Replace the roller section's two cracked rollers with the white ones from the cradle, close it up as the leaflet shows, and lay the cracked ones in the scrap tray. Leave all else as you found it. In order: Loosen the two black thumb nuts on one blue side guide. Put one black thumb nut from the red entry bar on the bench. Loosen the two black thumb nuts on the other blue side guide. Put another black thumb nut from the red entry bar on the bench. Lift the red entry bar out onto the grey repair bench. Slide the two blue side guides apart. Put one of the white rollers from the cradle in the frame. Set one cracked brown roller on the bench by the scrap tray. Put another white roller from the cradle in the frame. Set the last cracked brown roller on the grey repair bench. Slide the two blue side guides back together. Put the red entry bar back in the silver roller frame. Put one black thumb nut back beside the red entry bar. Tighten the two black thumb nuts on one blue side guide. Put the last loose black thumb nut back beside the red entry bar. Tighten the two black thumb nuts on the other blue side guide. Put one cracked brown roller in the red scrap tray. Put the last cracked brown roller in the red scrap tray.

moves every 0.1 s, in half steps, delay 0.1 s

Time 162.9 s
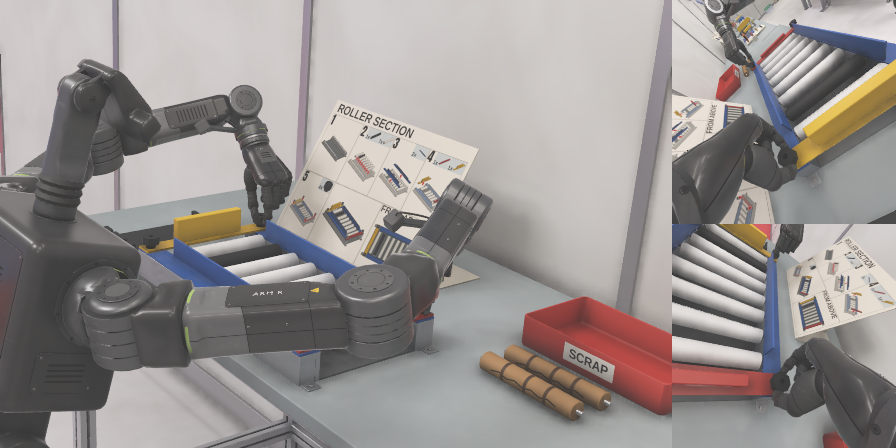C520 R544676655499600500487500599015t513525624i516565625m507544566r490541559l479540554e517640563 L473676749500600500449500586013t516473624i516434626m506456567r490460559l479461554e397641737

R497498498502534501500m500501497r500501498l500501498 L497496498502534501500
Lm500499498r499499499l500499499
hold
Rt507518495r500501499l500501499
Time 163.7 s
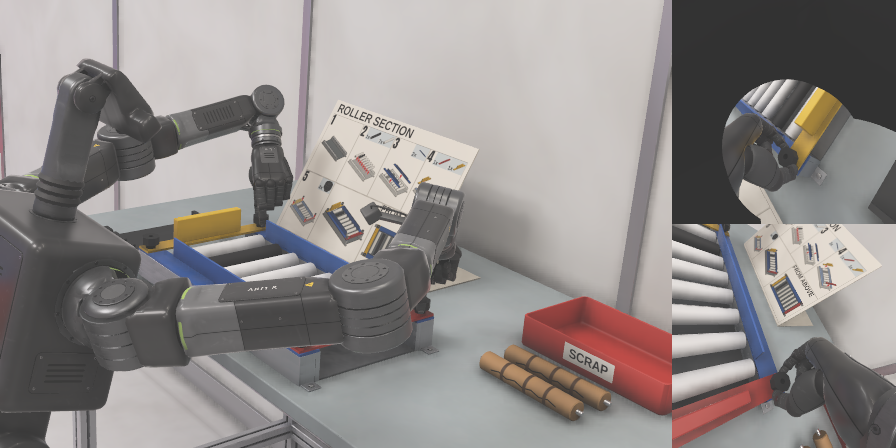C520 R544676655499600501517500599015t513526624i516566625m507545563r490542556l478542551e516636558 L473676749500600500478500597014t517473624i516434626m506455563r490458556l478458551e410641731

Rt500499500i501501500 Lt500501500
Rt500498500i501501500 Lt500501500i500499500
Rt500497500i500501500 Lt500502500i500498500
Rt500495500i500504500m500500501 Lt500504500i500496500m500500501
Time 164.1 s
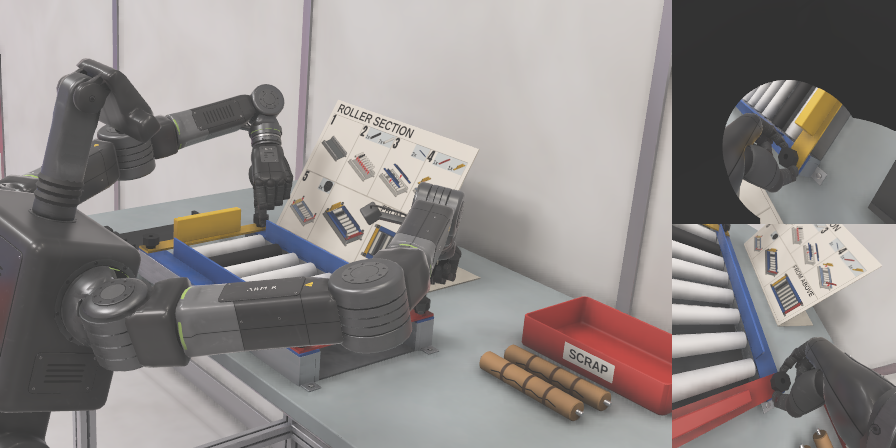C520 R544676655499600500517500599018t512524624i516569626m507545563r490541557l478541552e516636558 L473676749500600500477500597017t517476624i516432626m506455563r490459557l478459552e410640731

Rt501495500i499507500m500499505r500499504l501500502 Lt499508500i500491499m500501505r500500503l500500502
Rt502496500m500498507l501499505 Lt499506500i500493499m500502507l500500503
Rm500498508 Lt499503500i500496499m500501507r500499505l501501503
Rm500500506r500501504 Lt499500500m500500506r500501505
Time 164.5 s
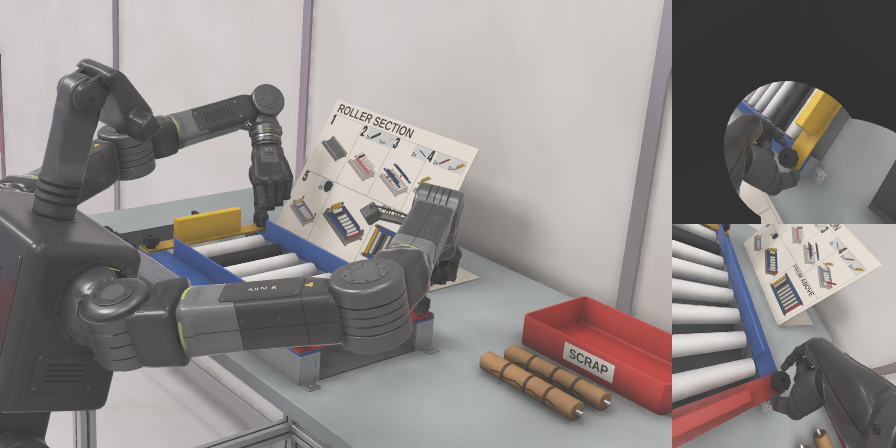C520 R544676655499600500517500599026t513519624i516575626m507543568r490540561l478540555e516636558 L473676749500600500477500597027t516482624i516424625m506457569r490459560l478459554e410640731

Rm500501504l500500502 Li499501500r500501505l500500502
R497496500500498500500t501500501m500501503r500501503l500500502 L497498498500498500500l500500502
R498496499500472500500r500500502 L497498498501472498500m500500501r500500502e457496523
R498496499500438500500t501500500l500500501 L497498498501436498500m500500501l500500502
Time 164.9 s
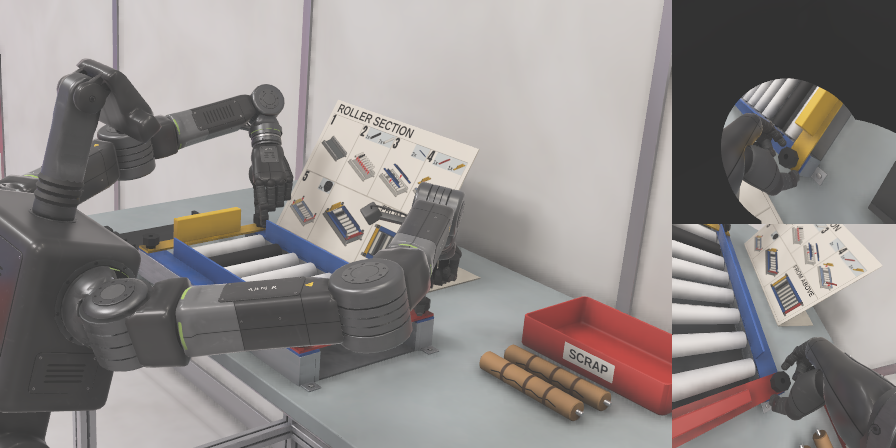C520 R544676655499600500515500599027t514518624i515576626m507544574r490541564l478540558e516636558 L473676749500600500476500597026t515482624i515425625m506457573r490460565l478460557e410640731

R498498499501412498500r500499501l500500501 L493498499500408500500
R496496502501394498500r500499501 L496496499498392499500l501500501e374498539
R497498500501386498500 L497496498500384497500l501501501
R498498499500386500500l501499501 L498496496500384497500e395474512
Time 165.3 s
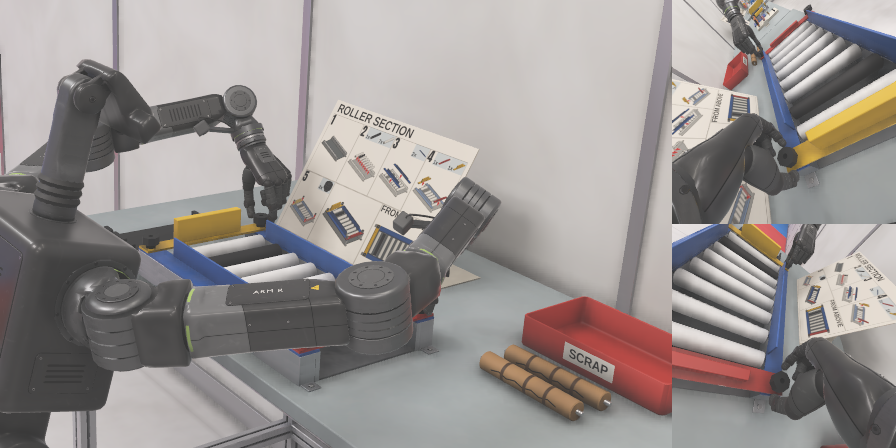C520 R544675655499600500457500590027t515518624i515576626m507544574r490540566l478540559e518641567 L473676749499600501425499566026t515482624i515425625m506457574r490460566l478460558e390640739

R498498499500396500500 L498496496498394496500
R497498498500426500500 L498494496498428496500e457470497
R497500498500464500500 L498498496500466497500
hold
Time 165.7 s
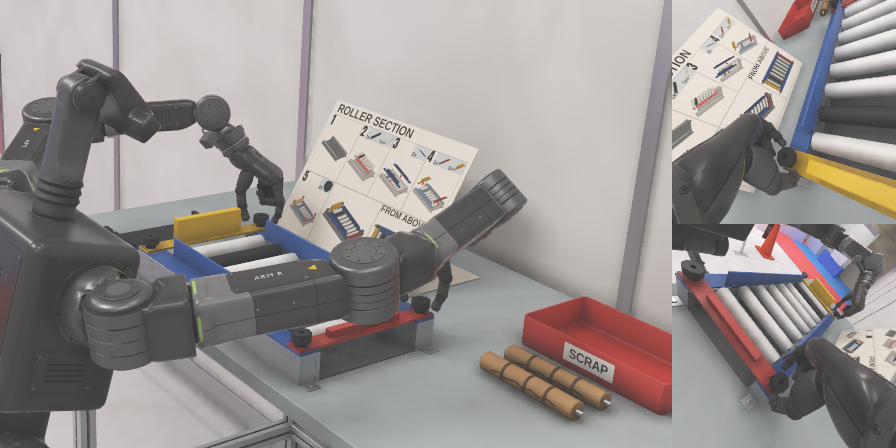C520 R544675655499600501413498550027t515518624i515576626m507544574r490540566l479539560e516642591 L473676749500600500401500512026t515482624i515425625m506457574r490460566l479461559e373635740

Rt500501500i500498500 Lt500498500i500502500
R497498498t500504500i500495500 Lt500495500i500505500
Ri500495500 Lt500495500
Rt500504500i500494500 L498498499t500495500i500505500
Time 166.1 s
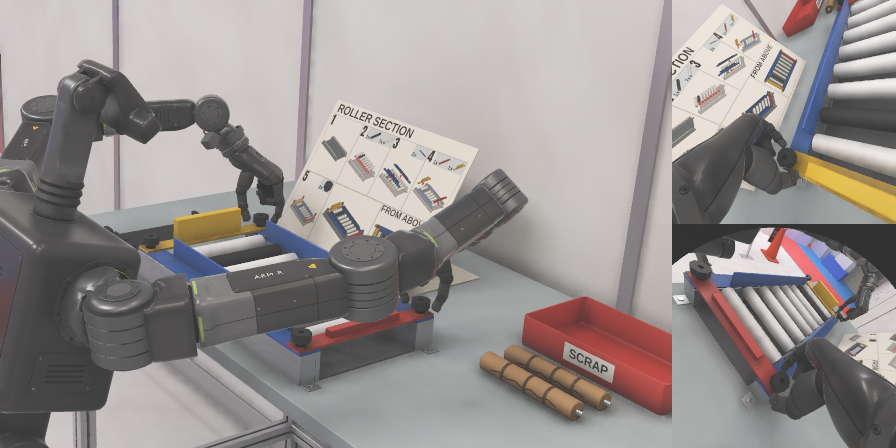C520 R544676655499600500413499549023t515520624i515573626m507544574r490540566l479539560e515642593 L473676748500600500401500510022t515479625i515427625m506457574r490460566l479461559e372634740

Rt500504500i500494500 Lt500496500i500505500
Ri500494500 Lt500496500i500505500
Rt500504500i500494500 Lt500495500i500501500
Rt500499500i500498499
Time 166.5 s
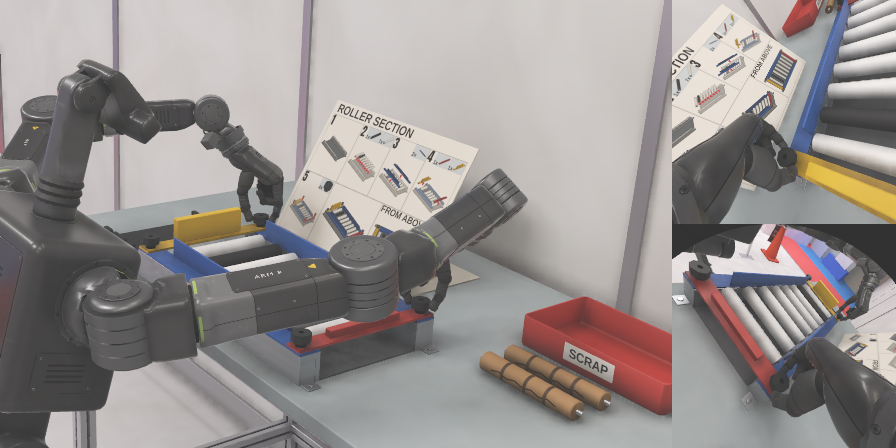C520 R544676655499600500413499549017t515524624i515567626m507544574r490540566l479539560e515642593 L473676749500600500401500510015t515474625i515431626m506457574r490460566l479461559e372634740

Rt501506499i501492498m500500499r500500499l500500499 Lt500495499i501507499
Rt501514496i502485495m500500497r500500497l500500497 Lt501488496i502515496m500500497r500500498l500500498
R500498497500502500500t502521494i503480493l501500497 L500498497500502500500t501482494i503522493r500500497
R500498497500530500500t502519495m500500497r500500497 L500496497500530500500t501481494m500500497l501500497e524526506
R498496496500568500500t502519495i503480493m500500497r500500497l501501497e518502408 L498496499502568501500m500500497r500500497e548550510
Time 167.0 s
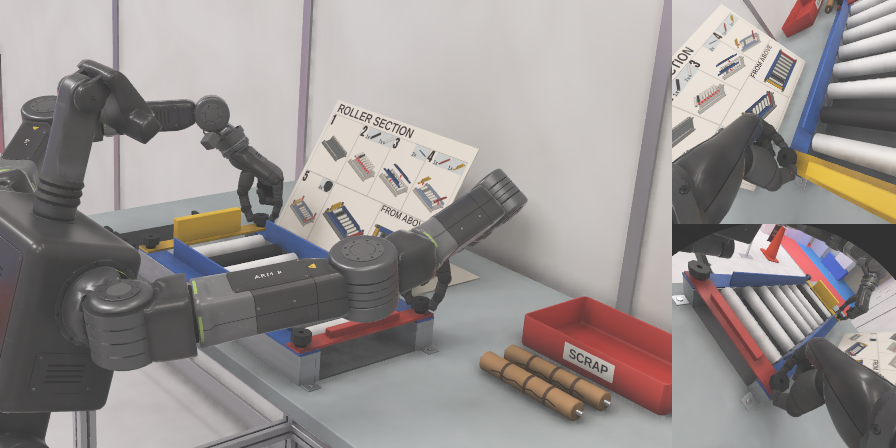C520 R544676656499600500413499550014t515526624i516565625m507544572r490540563l479539557e515642593 L473676749500600500401500512013t516473624i515433625m507457572r490460564l479461557e372634740

R499496494500598500500m500500497 L498496499500598500500m500500497r500500497l501499498
R499496494500614500500m500500497r500500497 L498496499500612500500m500500497l501499498
R500496497500618500500t505519495m500500497r500500497l500500498e497484386 L498496499500616500500m500500497r500500497l500500498
R500496497502610501500e489466410 L500496497500608500500m500500497l500500498
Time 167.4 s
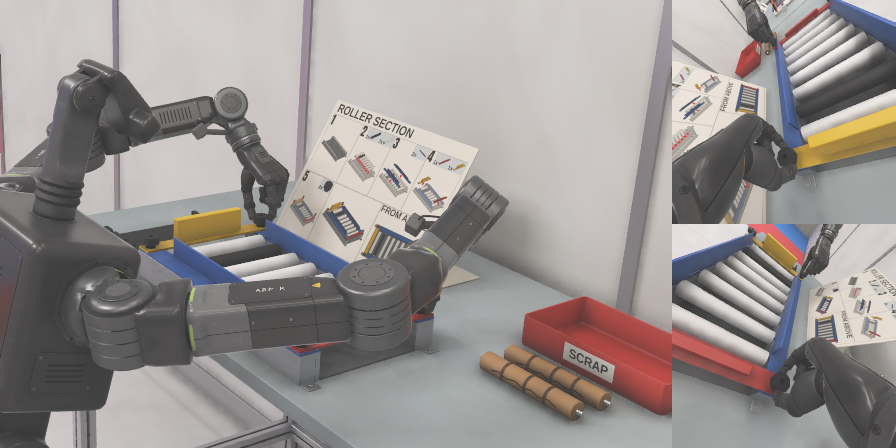C520 R544676655499600499461500592014t511526624i517565625m507544568r491540560l479540555e518642572 L473676749500600500427500569013t516472624i515433625m507457568r490460561l479460555e385642740

R500496497503600500500t509519495m500500497r499501497l500500498 L498496499500600500500
R500496497503570500500 L500496497500568500500t499481494m500500497r500499498l500499498
R500496497501534498500t513519495m500500497l500501499 L498496496502532501500
hold
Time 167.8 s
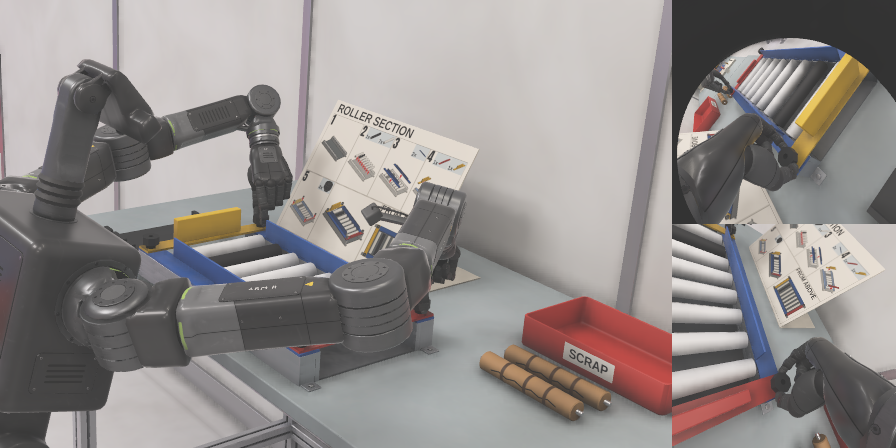C520 R544676656499600501515499599014t507526623i518565625m507544565r490540557l479540552e516636558 L473676749501600500475501597013t519473624i515433625m507457565r490460558l479460552e407642732

Rt515520495m500501498r500502499l500501499 L497496498502502501500t496481494m500499499r500499499l500499499
hold
Rt517520495l500501499
Li504521494m500499499r499499499
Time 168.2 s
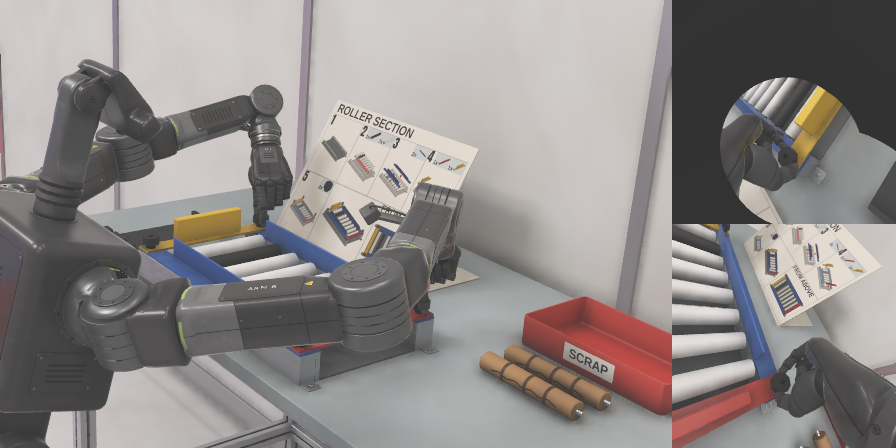C520 R544676656499600501517499599014t508526623i517565625m507545563r490542556l478541551e516636558 L473676749500600500477500597013t518473624i515433625m507456563r490459557l478458551e409641731

Rt510512498i500488497 Lt497489497i502513497r500499499
Rt501502500i500498500 Lt499498500i500502500m500501500r500501500
Rt499499500i500501500l500499500 Lt500501500i500499500m500501501r500501501
Rt499498500 Lt500501500i500498500
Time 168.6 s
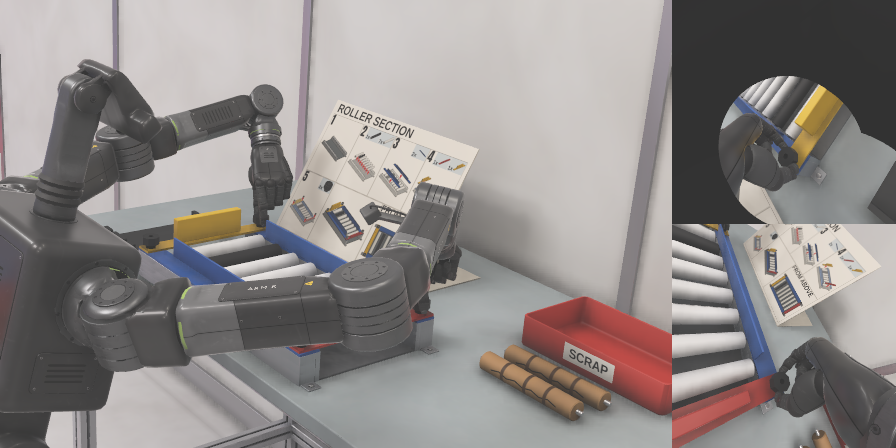C520 R544676655499600501517499599016t508525624i517567626m507545563r490542556l478542551e516636558 L473676749500600500477500597015t519474624i515432626m507456563r490459557l478458551e409641731

Rt500498500i500501500 Lt499502500i500498500
Rt500497500i500501500 Lt499502500i500498500
Rt503494500i500506499m500499503r500499502l501500501 Lt498507500i500495500m500500503r500500502l500501502
Rt505495500i499507499m500498507r500497503l501499505 Lt497506500i500495500m500500506r500502503l501503503
Rt505496501i498506500m500499508r500498506 Lm500501507r500501506l500502505
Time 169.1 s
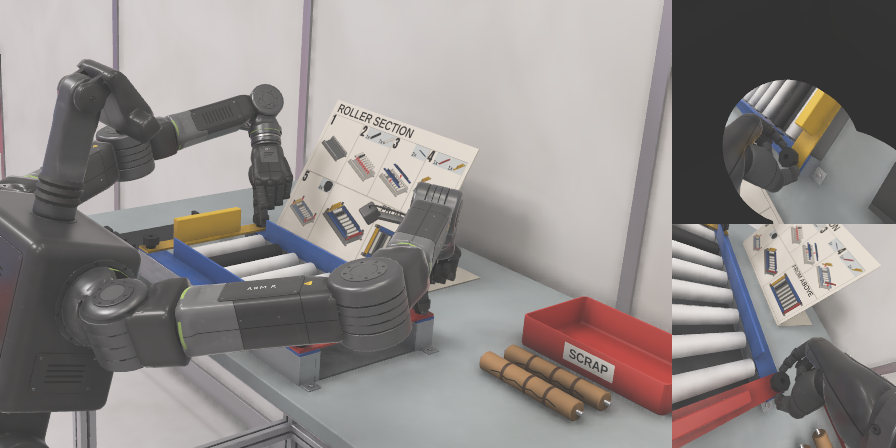C520 R544676655499600501517500598021t508522624i517570626m507545563r490542557l478541551e516636558 L473676749500600500477500597020t518477625i515429626m507456564r490459558l478459552e409641731

Rt504499500m500499507r500499504 Lm500500506
Rt503500500i499500500m499500505r500500503 Lm500500505l500500503
Rt502500500r500500502l500500502 L497496498t499500500r500500502
R498496499r500500502 Lr500500502l501500502
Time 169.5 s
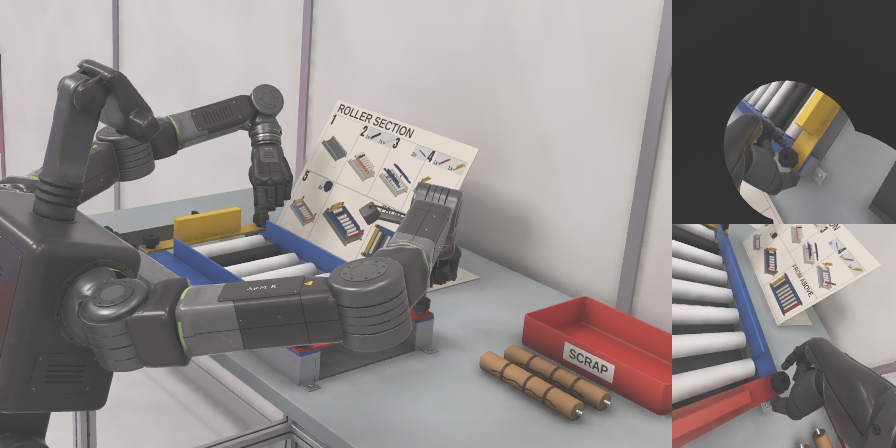C520 R544676655499600500518500598026t514518624i515576626m507543572r490540562l478540556e516636558 L473676749500600500477500597026t516482625i515425626m507456572r490460563l478461557e409641731

Rr500500502
R498488499m500500501r500500502l500500502 L497490498l500500502
R500470497500502500500r500500502 L497470498r500499501
R511456493500506500500 L492444497l500500501
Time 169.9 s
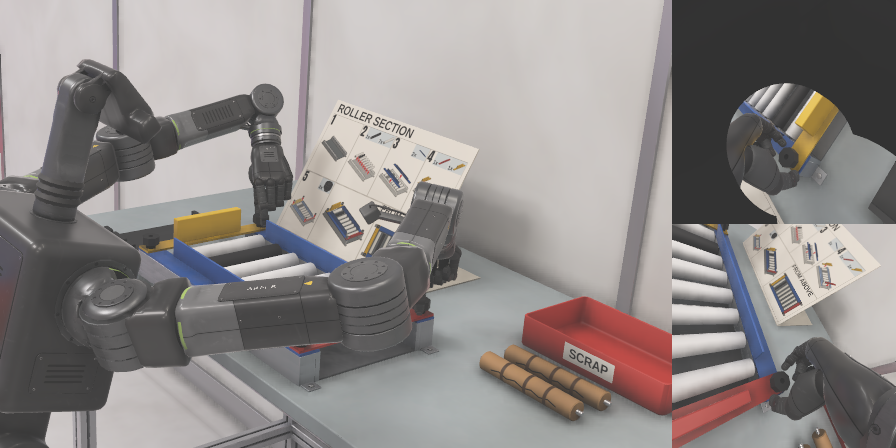C520 R544675655499600500517500598026t514518624i515575625m506543574r490540564l478540558e516635558 L473675749500600500477500597026t515482625i515425626m507456574r490460565l479461559e409641731

R533452477500516500500e494478501 L485424493500498500500m499500501r500500501e509456485
R554464466500524500500e496482495 L472424491500494500500
R562480459500526500500l501499500e498490493 L453444489502488501500
R559494463498526499500 L438466485500484500500
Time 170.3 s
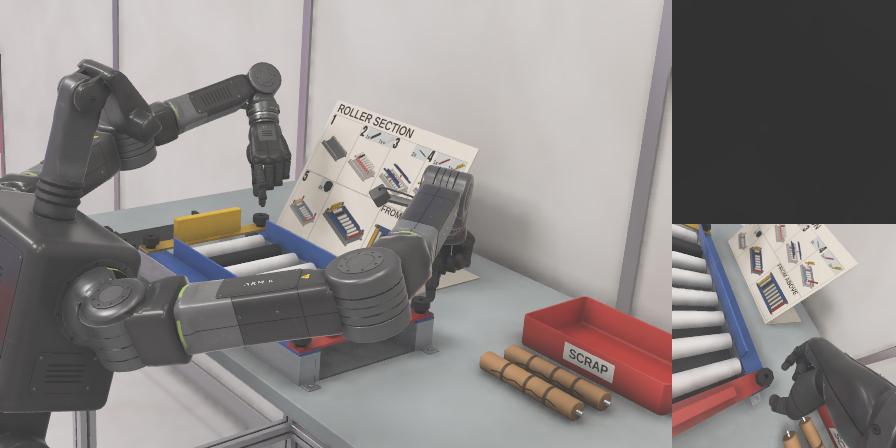C520 R550667652499600501526500596026t514518624i515575625m506543574r490540566l478540559e515632557 L471663748500600500475500597026t515482625i515425626m506457574r490460566l479461559e409634730

R559498463498526499500 L425476482500482500500
R571498457498532499500 L409476477498478499500
R583498448500536500500 L396474475498476499500
R588496445498538499500 L388474474498474499500
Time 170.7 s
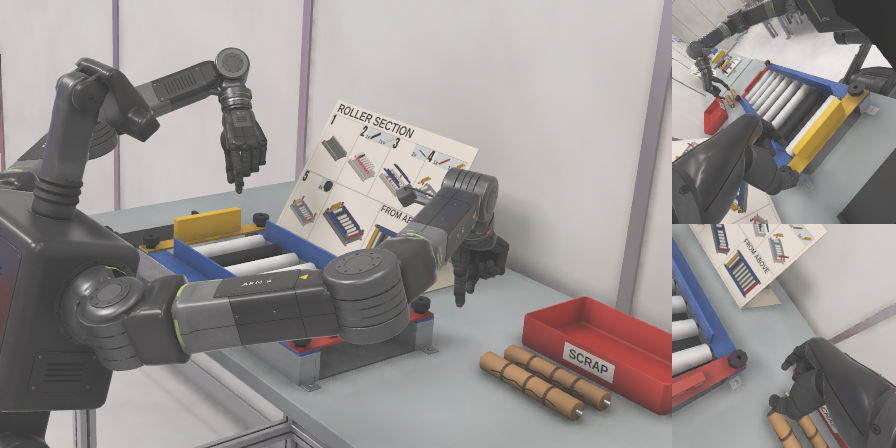C520 R562667644499600500544500590026t514518624i515575625m506543574r490540566l479539559e514632555 L458657745500600501464499593026t515482625i515425626m506457574r490460566l479461560e387634738

R590498443498538499500e503496510 L388474474499472502500e373512508
R590498443498538499500e501494516 L388474474499472502500e380510495
R588500445500538497500e504496521 L390474473497472500500e383514488
R586506448500536497500 L390474473498474499500
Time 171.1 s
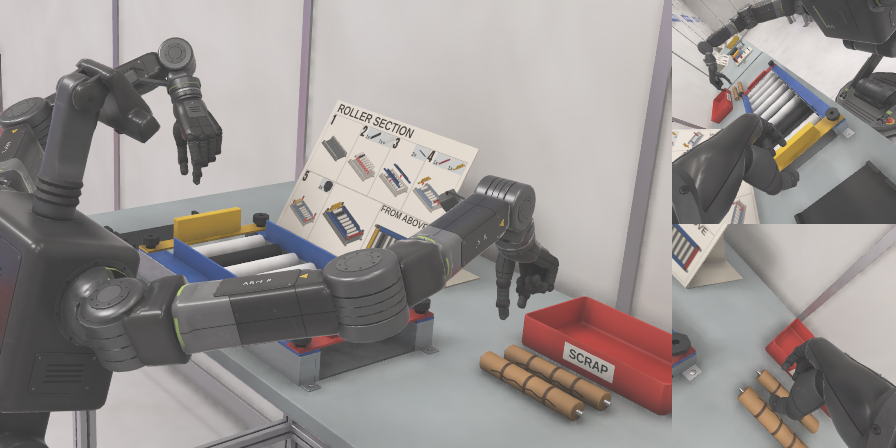C520 R580667633499600500565501576026t514518624i515575625m506543574r490540566l479539559e515632556 L437653740500600501448499585026t515482625i515425626m506457574r490460566l479461560e361636740

R573522455500532497500 L391474474500474500500
R545548471500520497500 L397476476499474502500
R521566486498510499500 L409478480499476502500
R505562494 L429482483499482502500
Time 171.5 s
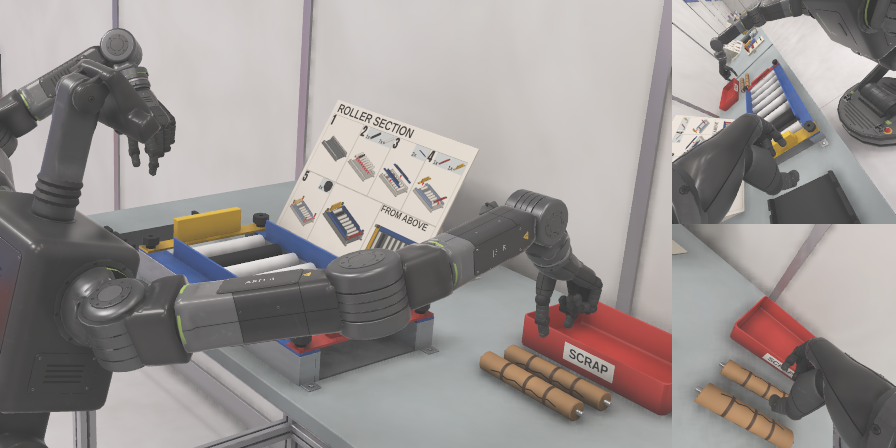C520 R594671624500600500579501561026t514518624i515575625m506543574r490540566l479539559e516634560 L416648736500600501433500575026t515482625i515425626m506457574r490460566l479461560e341641736

R500544497 L453488489500490500500
R498520499501500498500 L478492493
L492496497499498502500
hold
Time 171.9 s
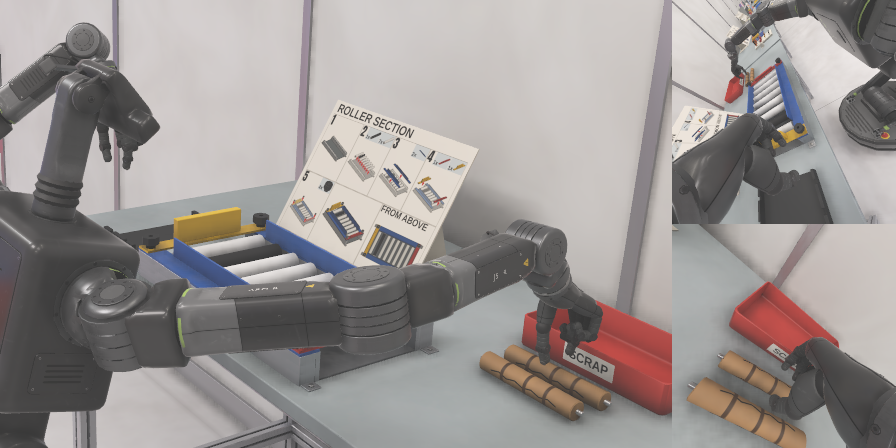C520 R595681624500600499580501560026t514518624i515575625m506543574r490540566l479539559e516638559 L406646734501600501427500569026t515482625i515425626m506457574r490460566l479461560e333644733

R498498499
hold
R500512497500498500500
R501532498500496500500t501501500e500512500
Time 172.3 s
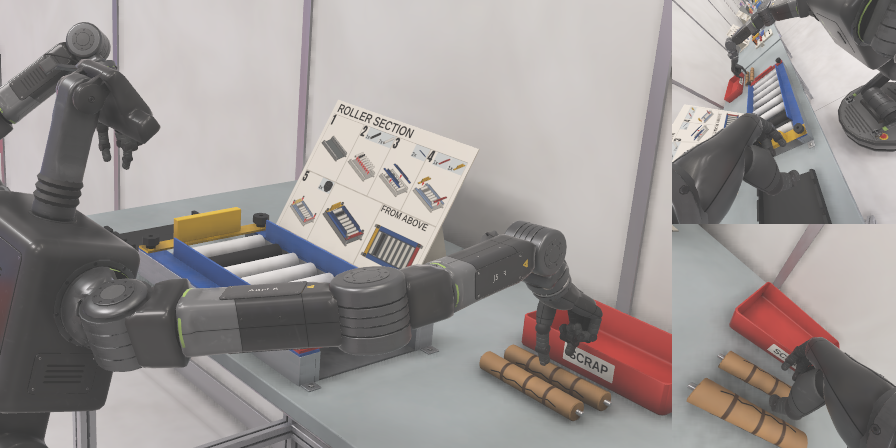C520 R595681624500600499580500560026t514518624i515575625m506543574r490540566l479539559e516638558 L406646734500600500427500568026t515482625i515425626m506457574r490460566l479461560e333644733

R501546498500496500500t501502500i500498500e501518498
R500542500t501506499i500494499m500500499r500501499l500501499e503518500
R498528499502498501500t500502500i500498500m500501500r500500501l500500501e502510501
R498510499t500504500i500496500r500501500l500501500e500502503
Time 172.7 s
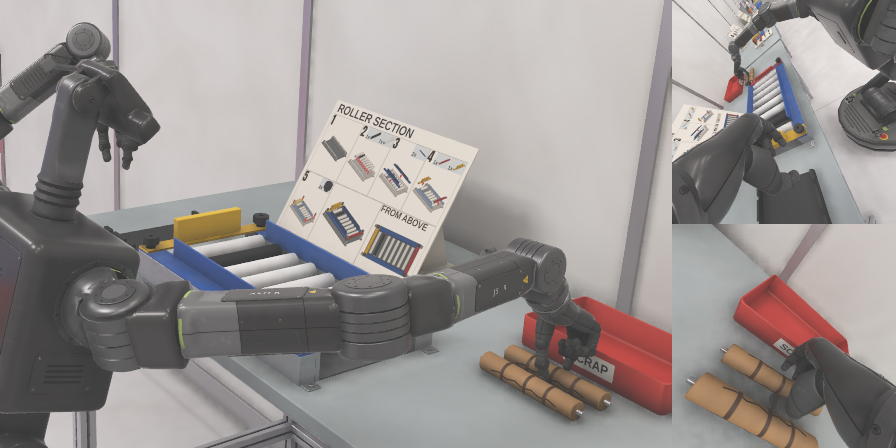C520 R595689624500600499579501562023t515520624i515573625m506543574r490540565l479539559e517641558 L406646734500600500427500568026t515482625i515425626m506457574r490460566l479461560e333644733

Rt500498501i500502501r500500501l500500501e500500503
Rt500502500i500498500
Rt500499500i499500500
Rt500505500i500495500
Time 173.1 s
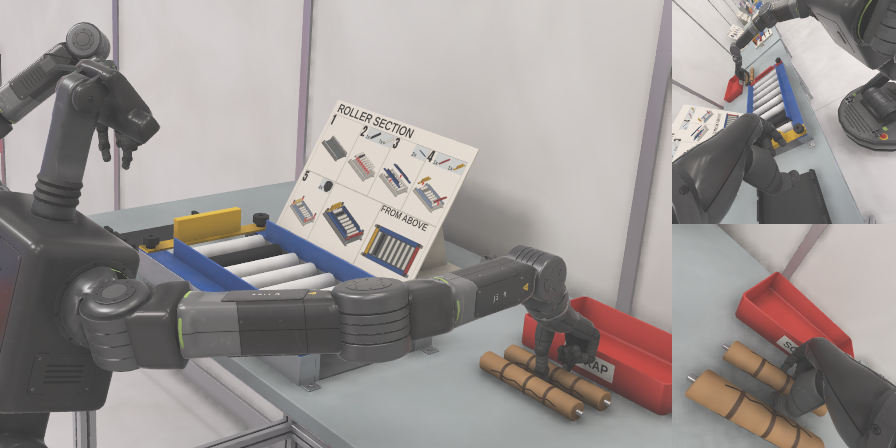C520 R595690624499600500578501562022t515522624i516572626m506544574r490540566l479539560e517641558 L406646734500600500427500568026t515482625i515425626m506457574r490460566l479461560e333644733

hold
Ri500495500
Rt500499500i500494500
Rt500504499i500495499l500500499
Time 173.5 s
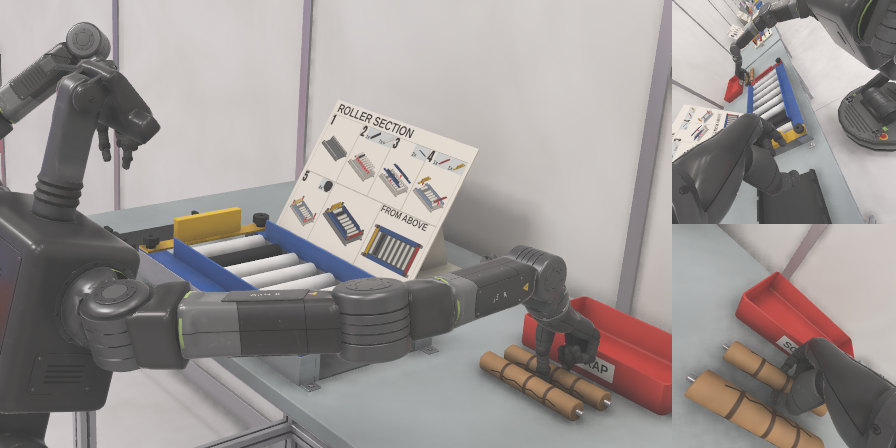C520 R595690624499600500578500562017t515525625i515569626m506544574r490540566l479539560e517641558 L406646734500600500427500568026t515482625i515425626m506457574r490460566l479461560e333644733

Rt500510497i501490497m500500497r500500497l500500497
Rt501517496i502487496l501500497
R498486499t501515496m500500497r500500497
R498468499m500500497r500500497l501501498
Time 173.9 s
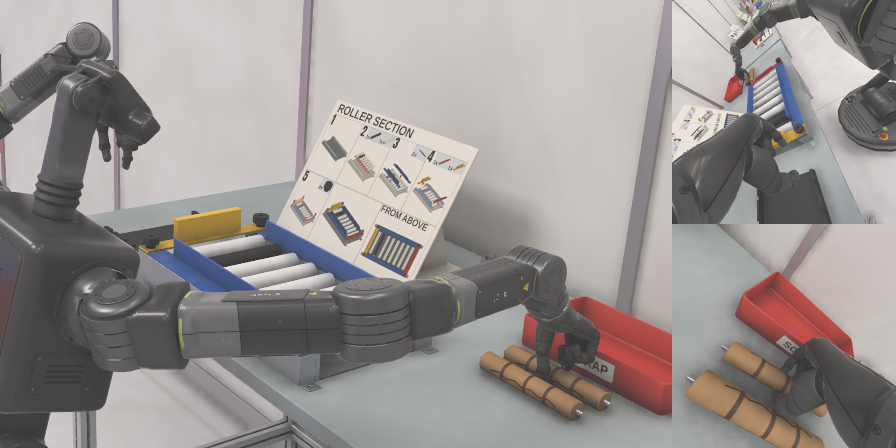C520 R595690624499600500578501562015t515526624i515567625m506544572r490540564l479539557e517641558 L406646734500600500427500568026t515482625i515425626m506457574r490460566l479461560e333644733

R498450499i501487496m500500497l500500498
R498442499t501514497m500500497r500500497l500500498
R498440499m500500497r500500497l500500498
R497440500
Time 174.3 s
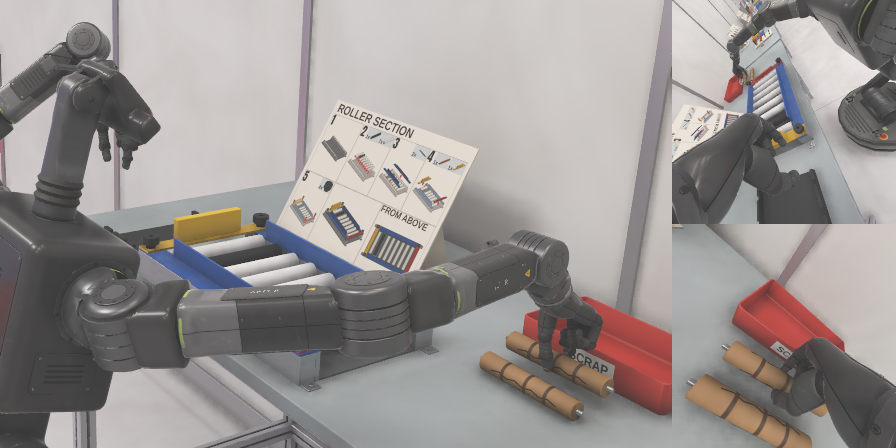C520 R595683624499600500578500562014t515526624i515567625m506544568r490540561l479540555e517639559 L406646734500600500427500568026t515482625i515425626m506457574r490460566l479461560e333644733

R498448499m500500497r500501497l500501498
R498454499
R498470499m500500497l500501498
Rm500501498r499501499
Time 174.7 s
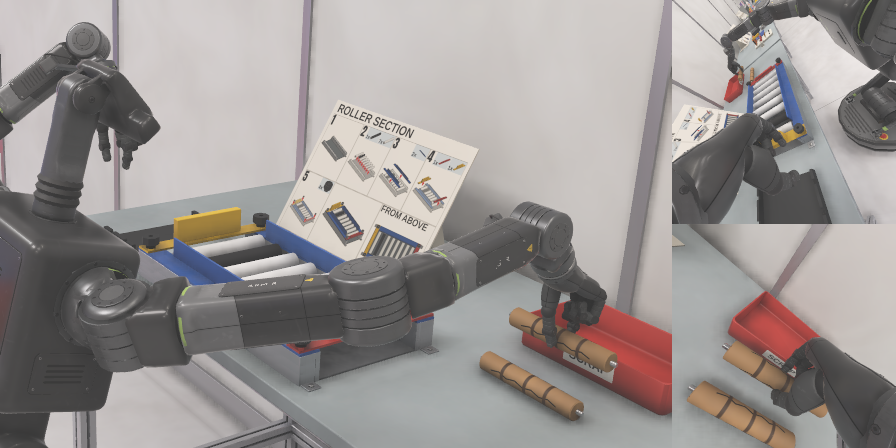C520 R595673624499600500578500562014t515526624i515567625m506544565r491541558l479540553e516635560 L406646734500600500427500568026t515482625i515425626m506457574r490460566l479461560e333644733

hold
hold
R498496499r500501499l500501499 B500498500
B503490500
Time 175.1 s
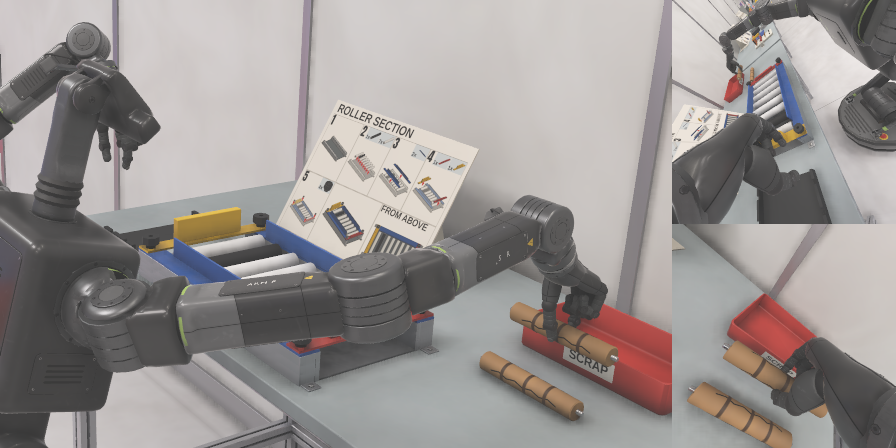C520 R595672624499600500578500562015t515526624i515567625m506545563r490542557l478541552e516635561 L406646734500600500427500568026t515482625i515425626m506457574r490460566l479461560e333644733

B506476500
B510460500
B512449500
B514442500
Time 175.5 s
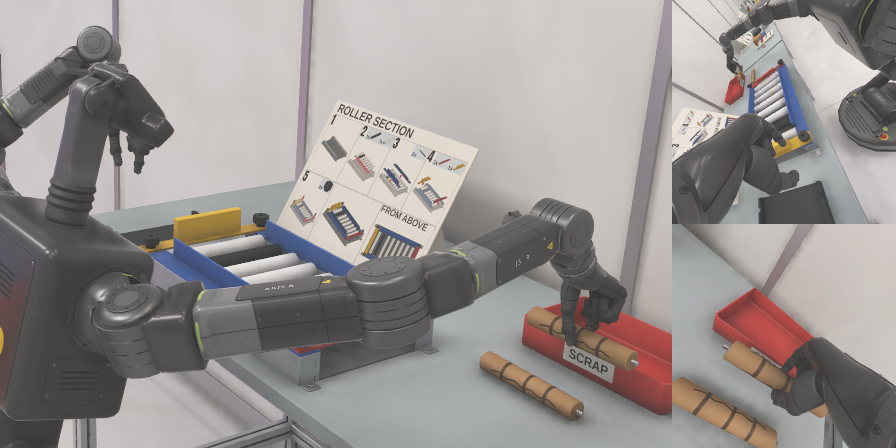C520 R604671617500600500578500562015t515526624i515567625m506545563r490542556l478542551e523635556 L414646727500600500427500568026t515482625i515425626m506457574r490460566l479461560e340644728

B514441501
B514445501
B512454500
B508467500
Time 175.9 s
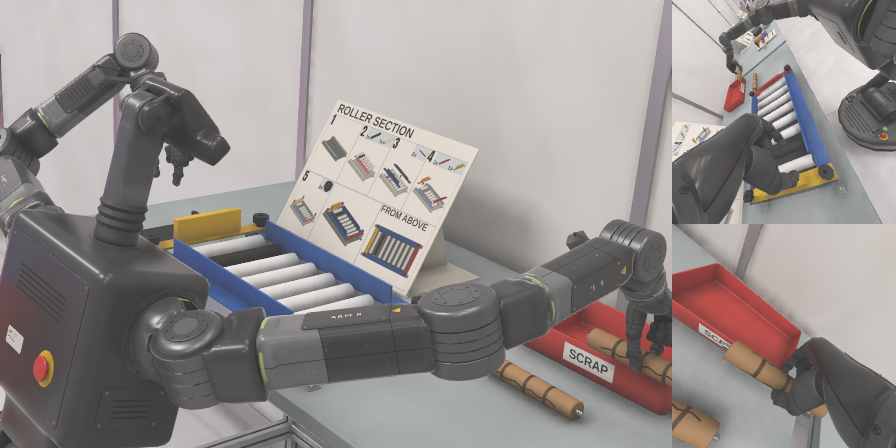C520 R625672600499600500578500562015t515526624i515567625m506545563r490542556l478542551e546635537 L436646709499600500427499568026t515482625i515425626m506457574r490460566l479461560e362644710

B504482500
L489500504
hold
hold
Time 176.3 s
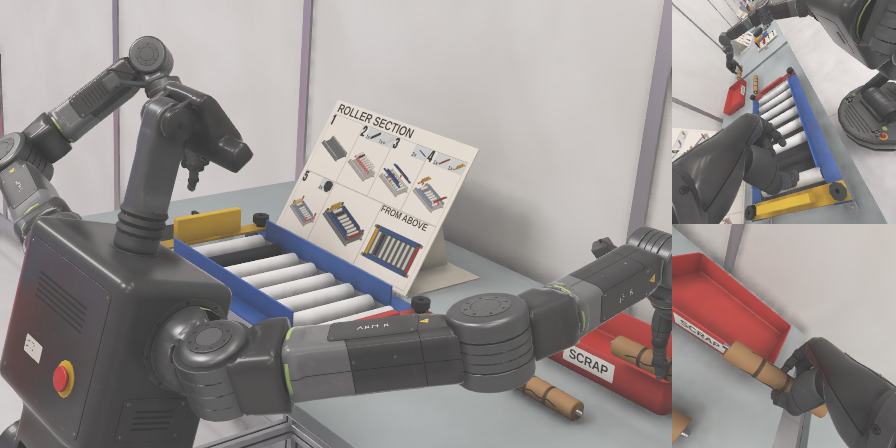C520 R628671597499600500578500562015t515526624i515567625m506545563r490542556l478542551e549635534 L439646707500600500427499568026t515482625i515425626m506457574r490460566l479461560e366645706

hold
hold
hold
hold
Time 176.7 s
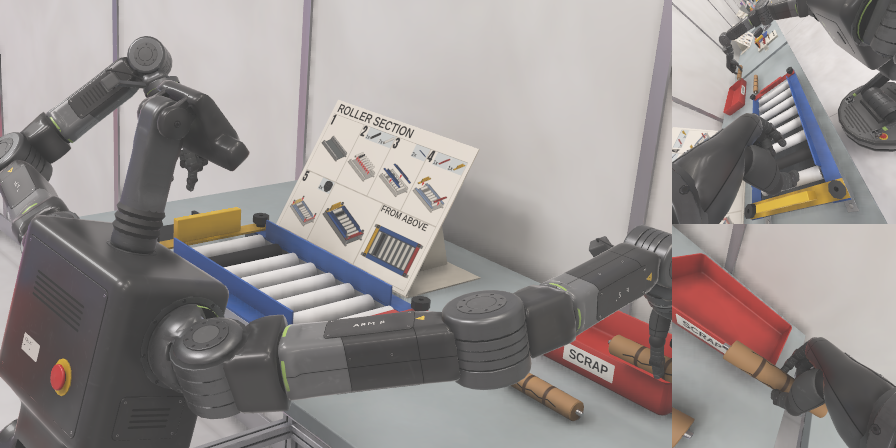C520 R628672598499600500578501562015t515526624i515567625m506545563r490542556l478542551e549635534 L439646707500600500427500568026t515482625i515425626m506457574r490460566l479461560e366644707

hold
R497492520502500497500
R497490543505500494500
R495492578509500489500
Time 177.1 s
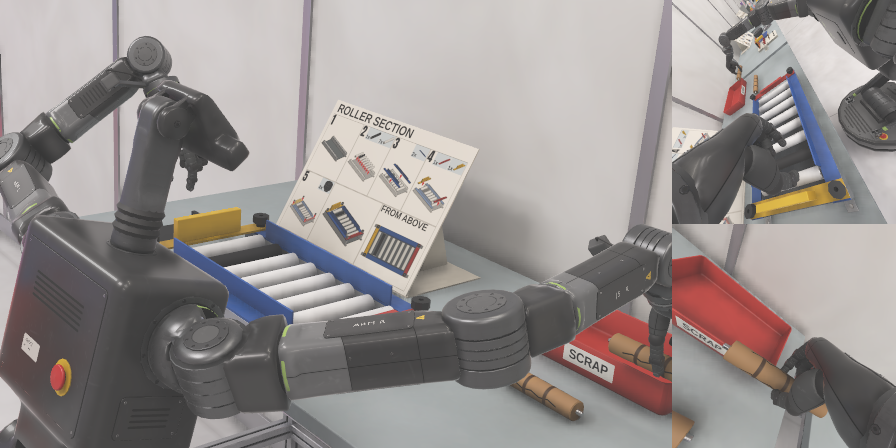C520 R628671600500600501578499562015t515526624i515567625m506545563r490542556l478542551e549635535 L438646707500600500427500568026t515482625i515425626m506457574r490460566l479461560e366644707

R495494600511502486500
R493498616513502483500
R495496618513502483500e498500567
R494498615514500483500e498500574
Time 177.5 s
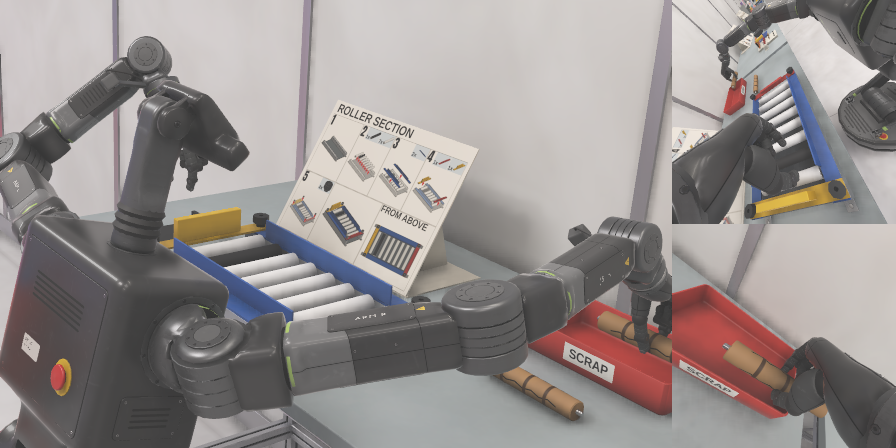C520 R628671620510599508578487561015t515526624i515567625m506545563r490542556l478542551e550635544 L438646707500600500427500568026t515482625i515425626m506457574r490460566l479461560e366644707

R494498615513502483500
R494506612513502483500
R496516600512502484500
R497544569509500489500t500514496r500501500
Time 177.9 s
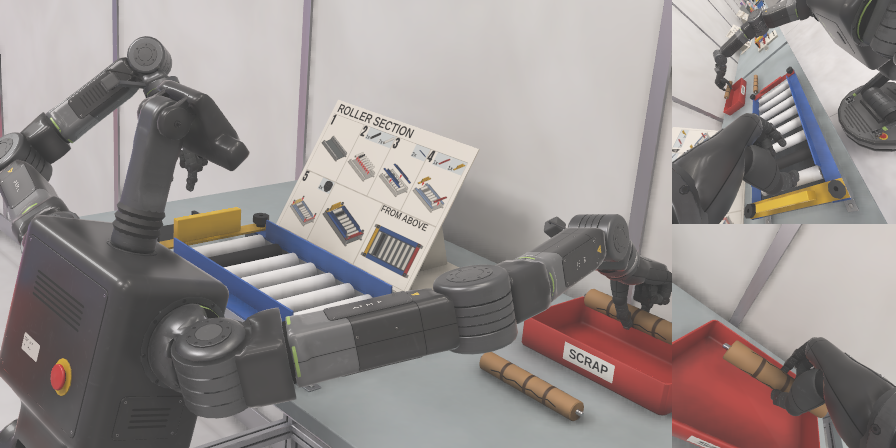C520 R628671643521597516577474559015t515526624i515567625m506545563r490542556l478542551e549636558 L438646707500600500427500568026t515482625i515425626m506457574r490460566l479461560e366644707

R499568534505500494500
R499574507
R500560497e503522502
R499542494
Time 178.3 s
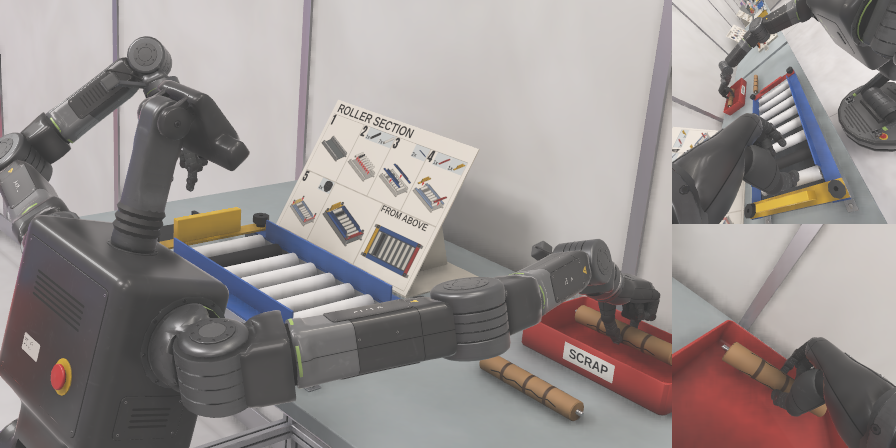C520 R628684650524595519576469558015t514526624i515567625m506545563r490543556l478542551e549642565 L438646707500600500427500568026t515482625i515425626m506457574r490460566l479461560e366644707

R498528496t501511498i502490498
R497514498t500504499i500497499
Rt500499500i500501500
Rt500499500i500501500
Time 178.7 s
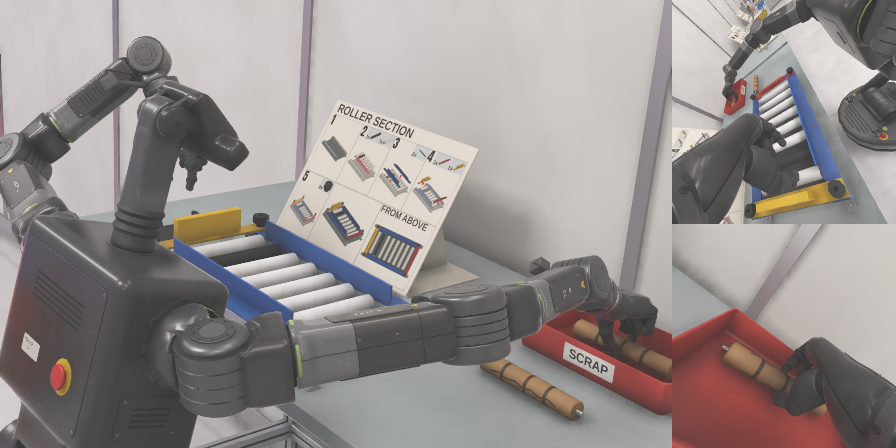C520 R628689650525595519575469558016t514526624i515568625m506545563r490543556l478542551e549644564 L438646707500600500427500568026t515482625i515425626m506457574r490460566l479461560e366644707

Rt500498500i500501500
Rt500497500i500502500
Rt500496500i500503500
Rt500495500i500503500
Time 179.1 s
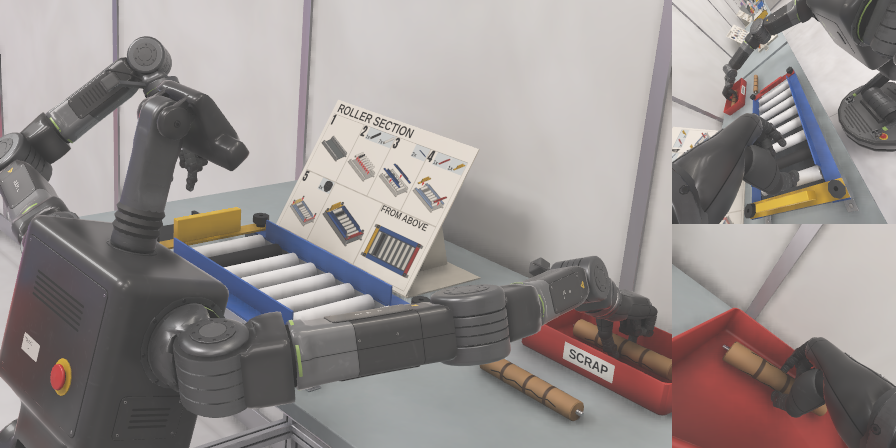C520 R628689650524595519576469558019t514524624i515570625m506545563r490543556l478542551e549644565 L438646707500600500427500568026t515482625i515425626m506457574r490460566l479461560e366644707

hold
Rt501495500
R500500497
hold
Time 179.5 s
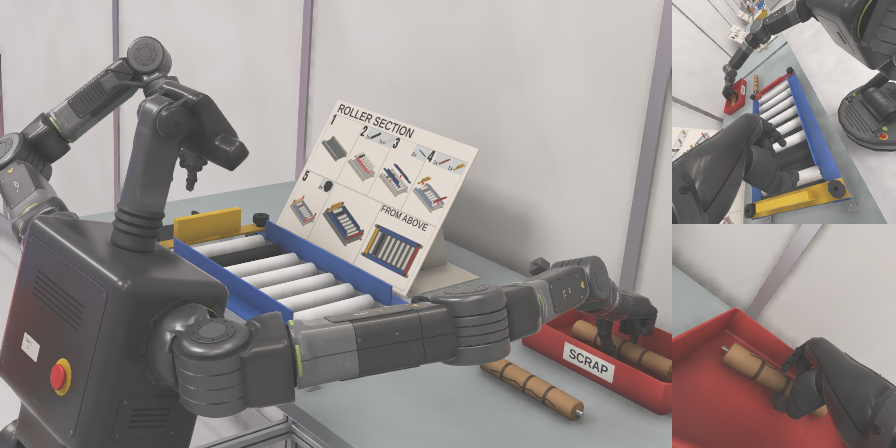C520 R628689650524595519576469558023t514521624i515572625m506545563r490543556l478542551e549644565 L438646707500600500427500568026t515482625i515425626m506457574r490460566l479461560e366644707

hold
R498478496
R498454496t500497501
R498424496t500499501m500499502r500499502l500499501
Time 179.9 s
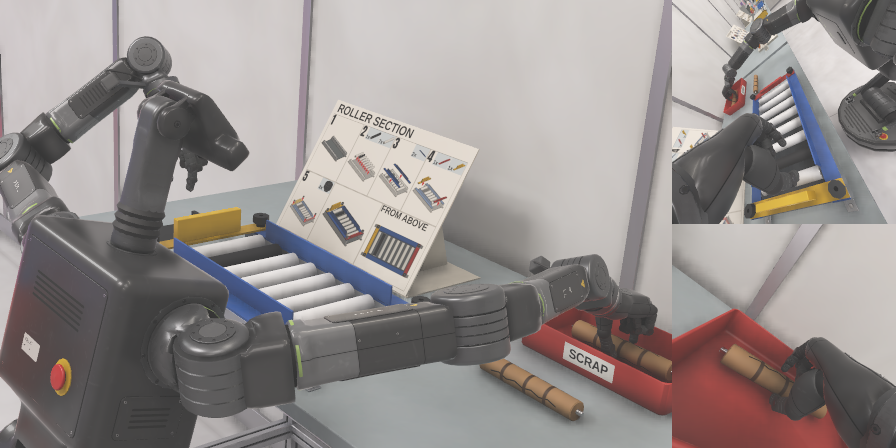C520 R628687650524595519576469558025t515519624i515572625m506545563r490543556l478542551e549644565 L438646707500600500427500568026t515482625i515425626m506457574r490460566l479461560e366644707

R492414494500500500500i500502500m500499506r500497503l500498504
R470424477496500505500r500498506l501497504
R448446457494500508500i500502500m500500506r500499505l501498505e499446439
R427472438491500511500m500500506
